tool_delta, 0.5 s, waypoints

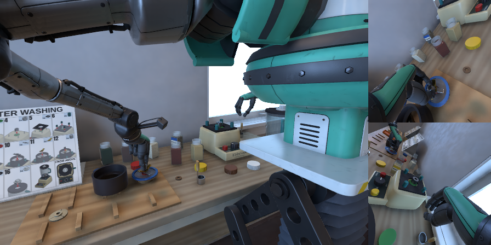R 305 193 942, -26 96 2, -96 -26 6, 10, tips 15 35 124, 21 59 125, 4 60 125, -12 60 122, -27 62 109. L -147 288 572, 0 100 -1, -4 -1 -100, 3, tips 15 -34 124, 16 -59 125, 6 -45 63, -10 -43 56, -22 -42 51. Base. Camera 343, -1 24 97, 100 3 0

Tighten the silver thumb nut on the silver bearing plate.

R500500500500500500501t500500500i500500501m500500500r500500500l500500500 L499500501501500550497t501487496i502512496m500500500r500500500l500500500 B500500500
